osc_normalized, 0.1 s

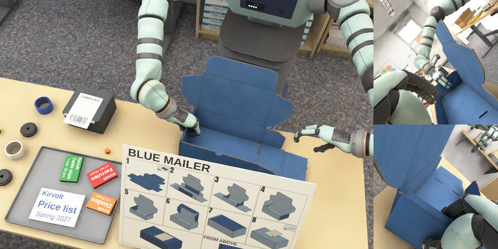R 665 -99 820, -6 10 -99, 5 99 9, 4, tips 11 28 103, 17 44 102, 5 46 100. L 659 223 937, -3 -42 -91, 4 91 -42, 49, tips 12 -9 104, 18 -70 105, 4 -70 105. Base. Camera 1193 69 1717, -52 -17 -84, -34 94 2

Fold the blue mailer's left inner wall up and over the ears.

[-0.005, -0.003, -0.011, 0.013, 0.019, -0.006, 1.00, 0.000, 0.000, 0.000, 0.000, 0.000, 0.000, 0.000, 0.000, 0.000, 0.009, -0.014, -0.022, -0.003, 0.002, -0.007, -0.21, 0.000, 0.000, 0.000, 0.000, 0.000, 0.000, 0.000, 0.000, 0.000, 0.000, 0.000, 0.000]
